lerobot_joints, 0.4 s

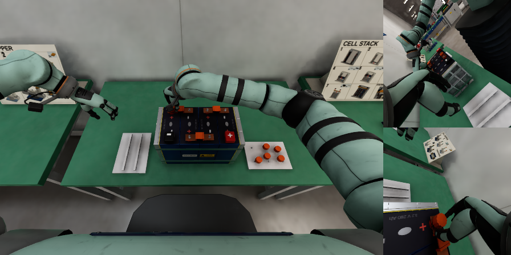R joints 69 23 -66 89 66 -75 64, 491 73 236, 0 0 -100, 78 62 0, 18, tips 13 18 104, 13 61 105, 6 37 62. L joints 55 85 -61 104 145 -71 -50, 405 291 282, -1 0 -100, -1 100 0, 38, tips 13 -14 104, 18 -65 105, 3 -65 105. Torso joints 328. Base. Head 0 54. Camera 91 0 704, 54 0 -84, 0 -100 0
{"right_j1.pos": 69.1, "right_j2.pos": 22.8, "right_j3.pos": -66.3, "right_j4.pos": 89.2, "right_j5.pos": 66.2, "right_j6.pos": -75.3, "right_j7.pos": 63.7, "right_grip.pos": 23, "right_thumb_x.pos": 12.9, "right_thumb_y.pos": 17.9, "right_thumb_z.pos": 104.3, "right_index_x.pos": 12.7, "right_index_y.pos": 60.8, "right_index_z.pos": 105.2, "right_middle_x.pos": 5.5, "right_middle_y.pos": 36.8, "right_middle_z.pos": 62.0, "left_j1.pos": 55.1, "left_j2.pos": 84.6, "left_j3.pos": -61.4, "left_j4.pos": 104.4, "left_j5.pos": 144.5, "left_j6.pos": -70.9, "left_j7.pos": -50.2, "left_grip.pos": 47, "left_thumb_x.pos": 12.6, "left_thumb_y.pos": -14.2, "left_thumb_z.pos": 104.3, "left_index_x.pos": 17.7, "left_index_y.pos": -64.6, "left_index_z.pos": 105.5, "left_middle_x.pos": 3.1, "left_middle_y.pos": -64.6, "left_middle_z.pos": 105.1, "t1.pos": 327.9, "forward.pos": 0.0, "left.pos": 0.0, "turn_left.pos": 0.0, "pan.pos": -0.1, "tilt.pos": 54.4}

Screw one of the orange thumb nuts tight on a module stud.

{"right_j1.pos": 69.1, "right_j2.pos": 22.4, "right_j3.pos": -66.3, "right_j4.pos": 88.8, "right_j5.pos": 66.8, "right_j6.pos": -73.1, "right_j7.pos": 59.8, "right_grip.pos": 22, "right_thumb_x.pos": 12.8, "right_thumb_y.pos": 17.9, "right_thumb_z.pos": 104.3, "right_index_x.pos": 12.1, "right_index_y.pos": 60.3, "right_index_z.pos": 105.4, "right_middle_x.pos": 5.5, "right_middle_y.pos": 36.7, "right_middle_z.pos": 62.1, "left_j1.pos": 54.9, "left_j2.pos": 84.8, "left_j3.pos": -61.4, "left_j4.pos": 104.4, "left_j5.pos": 144.8, "left_j6.pos": -70.9, "left_j7.pos": -50.5, "left_grip.pos": 47, "left_thumb_x.pos": 12.7, "left_thumb_y.pos": -13.9, "left_thumb_z.pos": 104.3, "left_index_x.pos": 17.7, "left_index_y.pos": -64.6, "left_index_z.pos": 105.4, "left_middle_x.pos": 3.1, "left_middle_y.pos": -64.3, "left_middle_z.pos": 105.1, "t1.pos": 327.9, "forward.pos": 0.1, "left.pos": -0.4, "turn_left.pos": 0.0, "pan.pos": -0.1, "tilt.pos": 54.4}
